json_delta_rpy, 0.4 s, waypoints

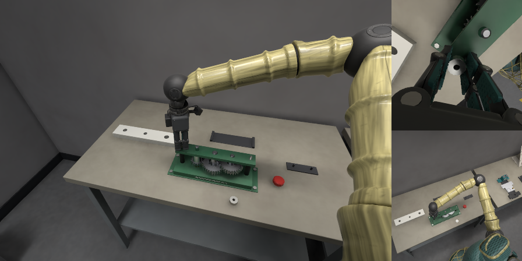R 661 -100 137, 0 0 -100, -100 9 0, 26. Base. Head -14 40. Camera 133 -21 647, 74 -19 -65, -25 -97 0

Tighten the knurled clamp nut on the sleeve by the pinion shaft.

{"arm": {"position": {"x": -0.1, "y": -1.7, "z": 0.4}, "rotation": {"roll": -0.1, "pitch": -0.2, "yaw": 0.2}, "grip": 0.35}, "base": {"forward": 0.3, "left": 0.0, "turn_left": 0.0}, "head": {"pan": 0.1, "tilt": 0.0}}
